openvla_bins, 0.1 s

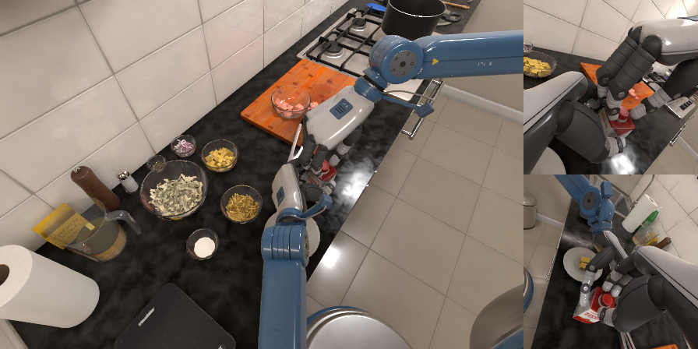R 164 -27 686, 0 57 82, -88 39 -27, 33, tips 22 39 177, 34 93 178, 9 93 178, -14 58 94, -30 56 85. L 162 3 730, 73 -16 67, 57 67 -46, 48, tips 22 -31 176, 29 -99 178, 6 -100 178, -18 -100 173, -40 -97 155. Camera 693, 0 -57 -82

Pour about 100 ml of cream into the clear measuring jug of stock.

128 128 128 128 128 128 45 128 130 128 128 126 128 128 127 128 128 128 128 128 128 128 128 128 128 128 128 128 61 128 128 128 128 128 128 128 128 128 128 128 128 128 128 128
